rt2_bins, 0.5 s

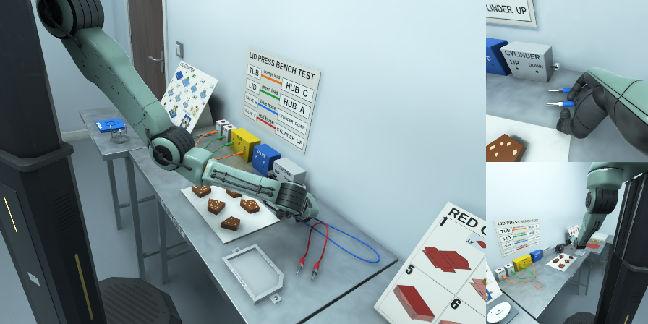R 353 -555 1, 29 43 -86, 82 -57 -1, 12, tips 23 35 128, 23 79 131, 8 52 90, -14 48 80. Base. Camera -462 -765 641, 79 38 -49, 48 -88 8

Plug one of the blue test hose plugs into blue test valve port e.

0 128 128 128 128 128 128 248 129 134 128 129 121 128 128 128 128 128 128 128 128 128 128
